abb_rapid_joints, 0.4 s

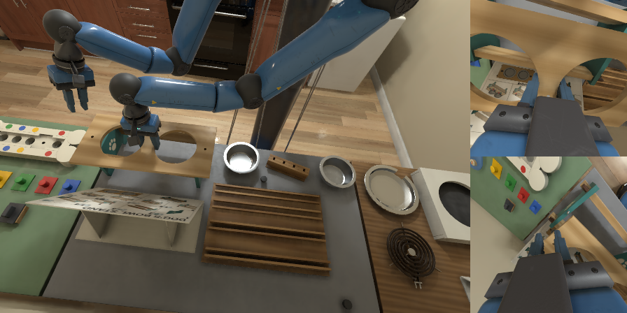R joints 24 23 106 7 -109 79, 570 -405 307, 36 -4 -93, -92 16 -37, 24. L joints -43 41 63 -2 -103 -107, 513 -183 231, 3 1 -100, -51 86 -1, 37. Torso joints 845. Base. Camera 707 235 833, -46 -24 -86, -57 82 8
T_ROB_R: MoveAbsJ [23.8,23.4,106.4,6.7,-109.0,78.9], vmax, fine, tool0;
T_ROB_R: g_MoveTo 23.9;
T_ROB_L: MoveAbsJ [-43.3,41.4,63.1,-1.8,-103.4,-106.7], vmax, fine, tool0;
T_ROB_L: g_MoveTo 37.1;
Set_torso [844.9];
Set_base [0.0,0.0,0.0];

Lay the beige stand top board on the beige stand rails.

T_ROB_R: MoveAbsJ [23.7,23.4,106.4,6.6,-109.0,79.0], vmax, fine, tool0;
T_ROB_L: MoveAbsJ [-48.6,44.4,49.0,0.0,-93.7,-103.2], vmax, fine, tool0;
T_ROB_L: g_MoveTo 0.0;
Set_base [-0.1,0.0,0.0];
